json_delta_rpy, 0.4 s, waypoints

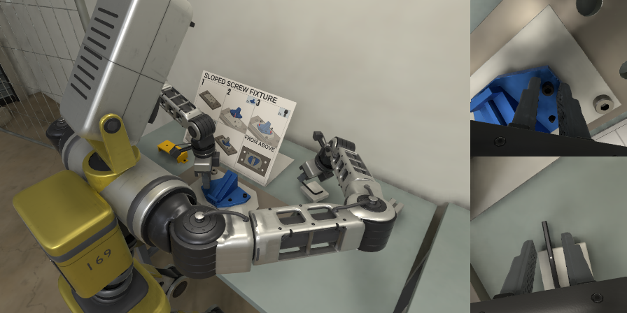R 562 -155 54, 18 47 -87, 93 -36 0, 30. L 321 67 66, 0 0 -100, 78 62 0, 20. Base. Camera -119 -455 713, 58 52 -63, 66 -75 -1

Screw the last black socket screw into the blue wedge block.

{"right": {"position": {"x": -0.1, "y": 0.0, "z": -0.2}}, "left": {"position": {"x": 0.3, "y": -0.1, "z": 0.4}, "rotation": {"roll": -0.2, "pitch": -0.1, "yaw": 54.2}}, "base": {"forward": -0.1, "left": 0.0, "turn_left": 0.0}}
